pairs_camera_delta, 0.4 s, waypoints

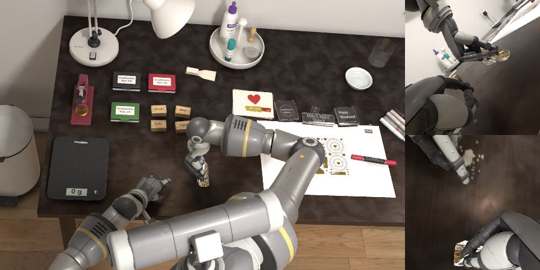R 1 129 1816, 47 77 43, -67 -1 74, 0, tips 9 37 105, 18 43 106, 5 38 53, -8 35 47, -18 35 43. L -136 179 1798, 10 28 96, -51 84 -19, 0, tips 27 -65 80, 24 -92 102, 5 -33 54, -8 -32 50, -18 -32 46. Camera 2360, 12 -56 -82

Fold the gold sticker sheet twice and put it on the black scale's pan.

R: position x=-3 y=-14 z=-16 rotation rx=+9.8 ry=-10.4 rz=+9.5 thumb thumb_x=+5 thumb_y=+14 thumb_z=-5 index index_x=-1 index_y=-13 index_z=-5 middle middle_x=+0 middle_y=+0 middle_z=+0 ring ring_x=-1 ring_y=+1 ring_z=+0 little little_x=+1 little_y=-1 little_z=+0 | L: position x=+0 y=+0 z=-1 rotation rx=+0.0 ry=-0.1 rz=+0.0 thumb thumb_x=+0 thumb_y=+0 thumb_z=+0 index index_x=+0 index_y=+1 index_z=+0 middle middle_x=-1 middle_y=+0 middle_z=+0 ring ring_x=+0 ring_y=+0 ring_z=+0 little little_x=+0 little_y=+1 little_z=+1
